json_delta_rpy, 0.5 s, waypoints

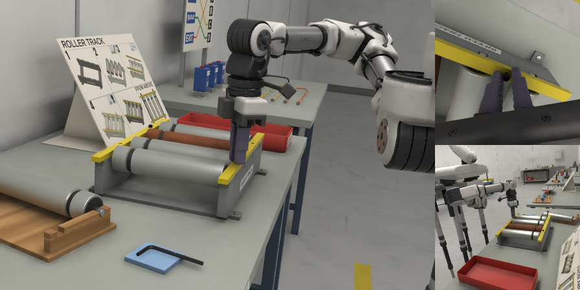R 545 -29 100, 0 0 -100, -61 79 0, 13. Base. Camera 353 880 377, 24 -93 -27, -96 -27 9

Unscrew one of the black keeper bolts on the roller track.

{"arm": {"position": {"x": 0.3, "y": -0.1, "z": -0.3}, "rotation": {"roll": 0.3, "pitch": -0.5, "yaw": -64.7}}, "base": {"forward": 0.1, "left": 0.0, "turn_left": 0.0}}
